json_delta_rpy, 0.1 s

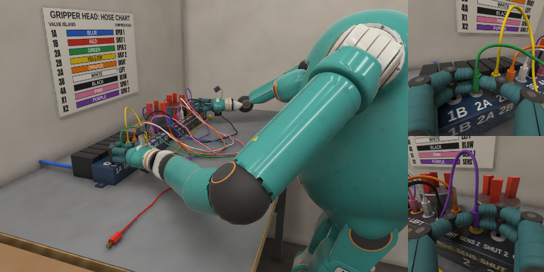R 597 -340 75, 93 37 -4, 37 -93 7, 7, tips 0 -12 129, 12 11 131, -12 12 130. L 595 173 74, 92 -40 -2, -40 -92 -2, 7, tips 0 13 129, 12 -11 131, -12 -11 130. Base. Camera 68 878 391, 34 -88 -32, -93 -36 -1

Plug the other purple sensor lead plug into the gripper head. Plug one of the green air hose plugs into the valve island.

{"right": {"position": {"x": -0.1, "y": 0.0, "z": -5.5}, "grip": 0.00}, "left": {"position": {"x": -0.1, "y": 0.1, "z": -5.2}, "grip": 0.00}}
